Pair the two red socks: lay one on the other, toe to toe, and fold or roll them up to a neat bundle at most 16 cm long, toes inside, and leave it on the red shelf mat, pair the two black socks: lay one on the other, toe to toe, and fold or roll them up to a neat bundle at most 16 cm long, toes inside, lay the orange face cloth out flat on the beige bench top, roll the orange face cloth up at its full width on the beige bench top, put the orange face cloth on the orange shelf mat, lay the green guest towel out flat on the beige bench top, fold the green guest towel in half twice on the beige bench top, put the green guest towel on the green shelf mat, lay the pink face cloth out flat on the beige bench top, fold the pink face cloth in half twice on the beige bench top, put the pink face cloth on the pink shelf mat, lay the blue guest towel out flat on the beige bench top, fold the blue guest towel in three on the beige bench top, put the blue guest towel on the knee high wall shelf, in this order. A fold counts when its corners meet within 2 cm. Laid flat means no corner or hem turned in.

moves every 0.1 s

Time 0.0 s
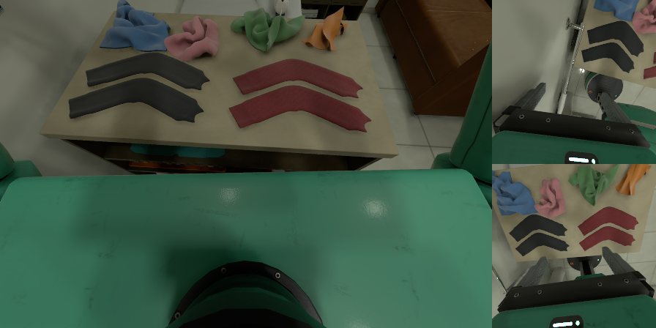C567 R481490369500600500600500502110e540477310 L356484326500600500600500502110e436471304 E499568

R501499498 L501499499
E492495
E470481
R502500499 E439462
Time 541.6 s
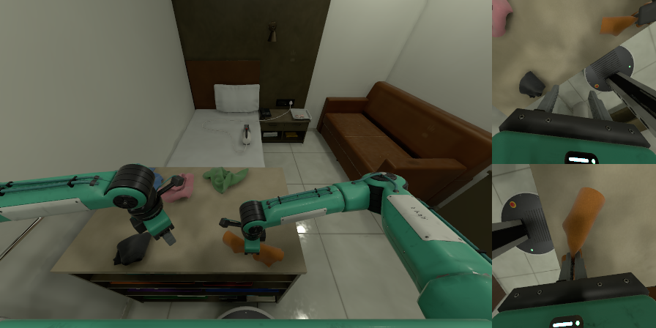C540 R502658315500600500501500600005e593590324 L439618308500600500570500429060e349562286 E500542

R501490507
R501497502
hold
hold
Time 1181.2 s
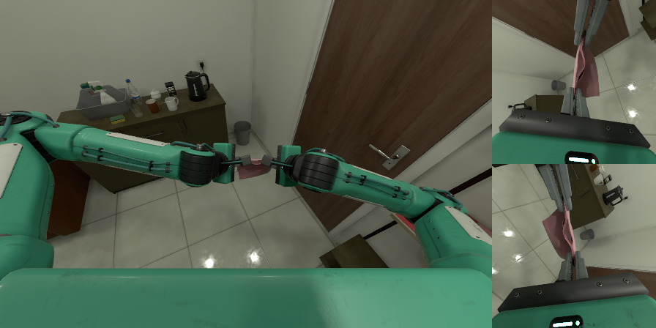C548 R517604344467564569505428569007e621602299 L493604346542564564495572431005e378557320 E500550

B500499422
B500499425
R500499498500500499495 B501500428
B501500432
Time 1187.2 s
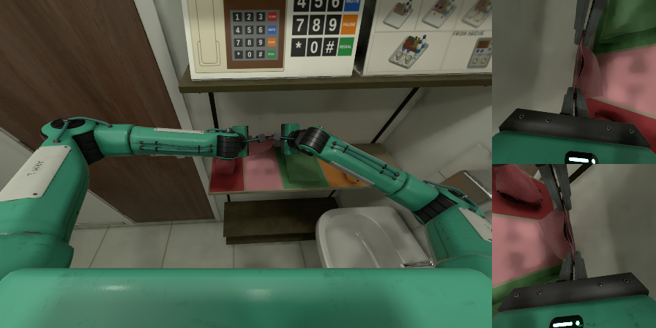C548 R527615388459555573497420559005e626599296 L502616387533555577502581441004e393566328 E500550

R501529503 L500528503501500500500e505517500
R500528492501501500500 L499527492e502519498
R500520486 L500520485e501516497
R501518478 L501518477e501516497
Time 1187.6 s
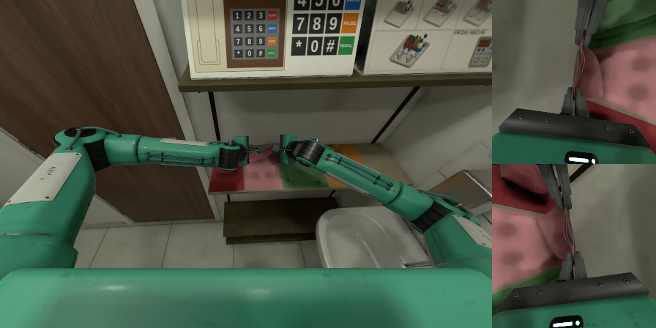C548 R527626385459554573497419559005e626605292 L502627383534555577502581441004e394573327 E500550

R502516475 L501518474e500515497
R501511483 L500511482
R499503494 L499503494
hold
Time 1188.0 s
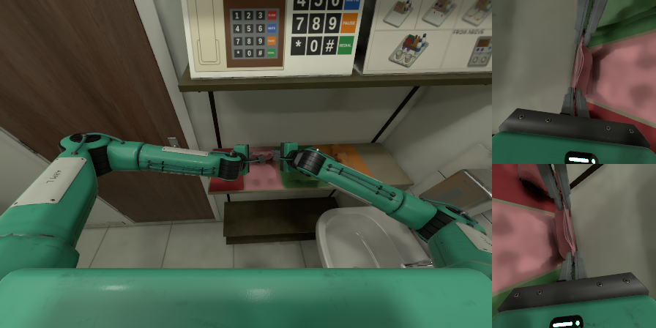C548 R527630379459554573498419559005e627607288 L502630378533555577503581441004e394577327 E500550

hold
hold
R500498498
hold
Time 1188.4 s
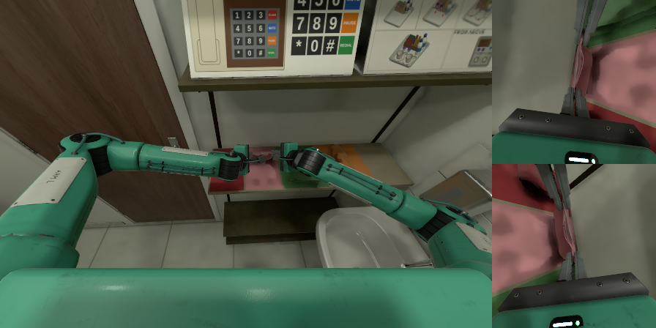C548 R527630379459555573497419559005e627607288 L502630378533555577502581441004e394577326 E500550

hold
hold
R500498490 L500498491
R500497481 L501497481
R500500476 L500499476
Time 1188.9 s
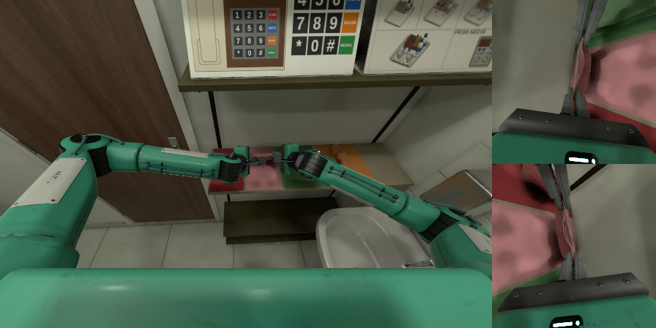C548 R528629375459555573497419559005e629607285 L502630374533555577502581441004e394577326 E500550

R500503477 L500503477
R500503485 L500504486
L500501495
hold
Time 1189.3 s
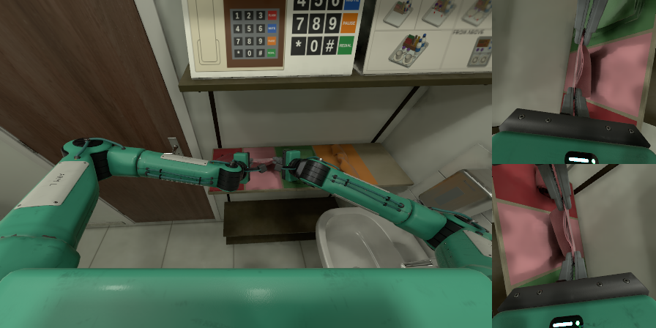C548 R528630370459554573498419559005e630608283 L503631369533555577502581441004e394580326 E500550

hold
hold
hold
hold
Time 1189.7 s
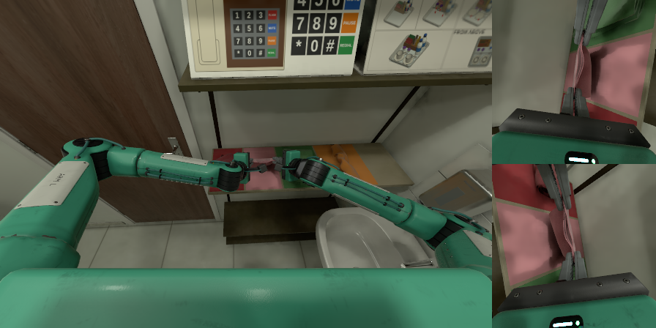C548 R528631370459554573497419559005e630608282 L503631368533555577502581441004e394580325 E500550

hold
hold
R500509490 L500509491
R500518482 L500518482e503513497
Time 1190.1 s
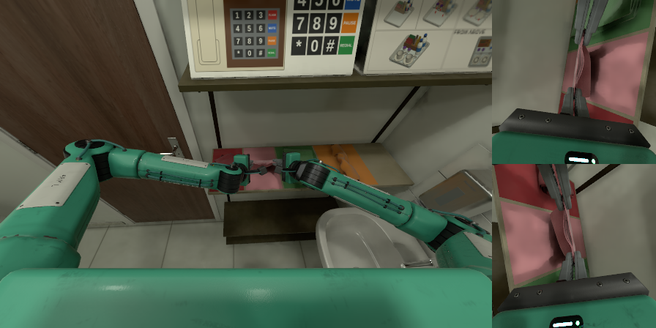C548 R528632368459555573497419559005e631609281 L503633367533555577502581441004e394581325 E500550

R501523478502500500500 L501523478502500500500e504518496
R500523479503500500500 L500523479503500500500e504520495
R500522482504500500500 L500523482503500500500e503521494
R500520485504500500500 L499521485504500500500e504520493
